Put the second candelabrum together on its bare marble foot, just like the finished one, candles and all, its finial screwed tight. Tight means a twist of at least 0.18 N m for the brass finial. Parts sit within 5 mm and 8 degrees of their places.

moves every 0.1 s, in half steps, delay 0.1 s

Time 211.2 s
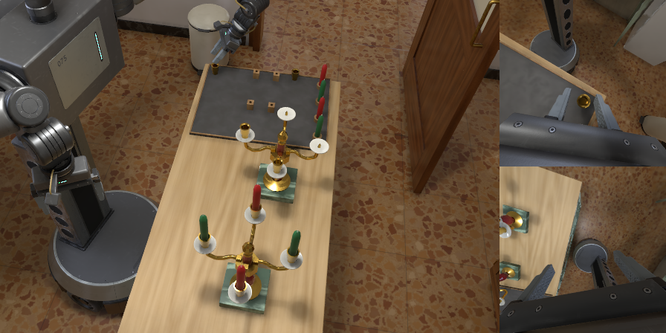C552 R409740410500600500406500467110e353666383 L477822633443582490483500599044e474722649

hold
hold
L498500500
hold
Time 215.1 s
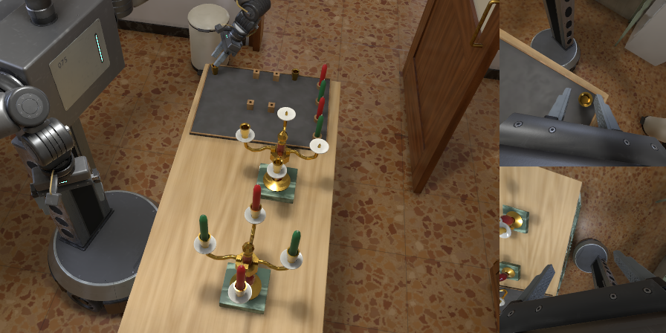C552 R409741410500600500406500467110e352667384 L478823632443582490483500598044e473726649

hold
hold
hold
hold
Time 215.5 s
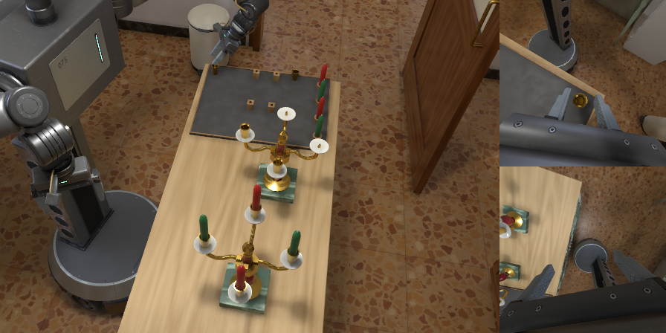C552 R409741410500600500406500467110e352667384 L477823633443582491484500599044e472726650

L502526502
L502550502
L502554500
L502542500
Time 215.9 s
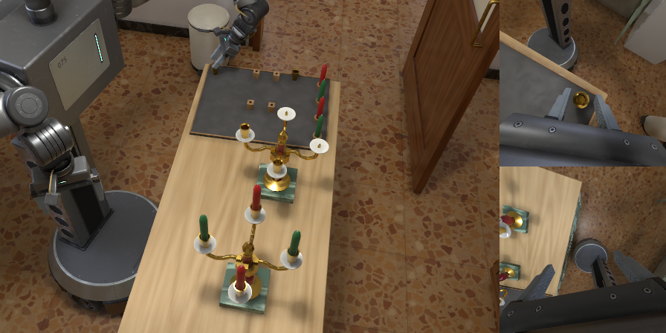C552 R409741410500600500406500467110e352667384 L477829634443582491484500599044e474728648

L502526500
L498514498
L498506498
hold
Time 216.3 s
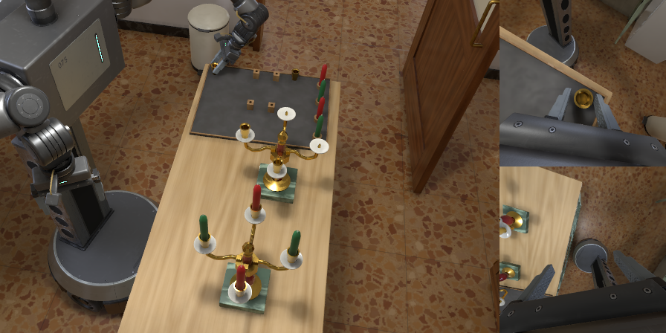C552 R409741410500600500406500467110e352667384 L477834633443582491484500599044e476731646

hold
L502500500500500500475
hold
hold
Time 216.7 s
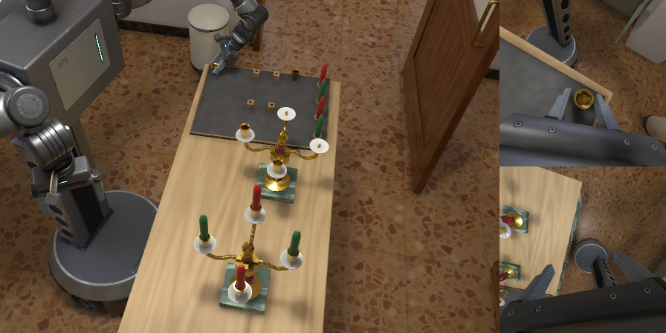C552 R409741410500600500406500467110e352667384 L478834633443582491484500599039e476731646

hold
L498496500
L500484500
L502468498
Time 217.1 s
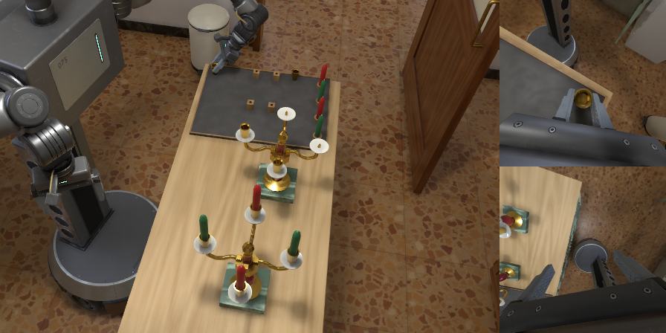C552 R409741410500600500406500467110e352667384 L478833633443582491484500599030e476731646

L506454487500498500500
L514448472
L519454463500496500500e508480497
L519466463500494502500e510482488
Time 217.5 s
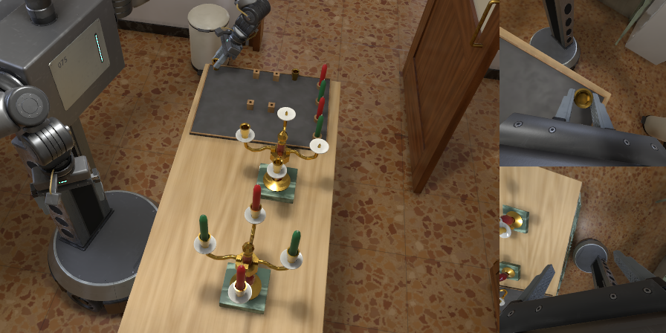C552 R409741410500600500406500467110e353667384 L480825630444582490483500598030e474728648

L513482476
hold
L500498500500498500500
hold
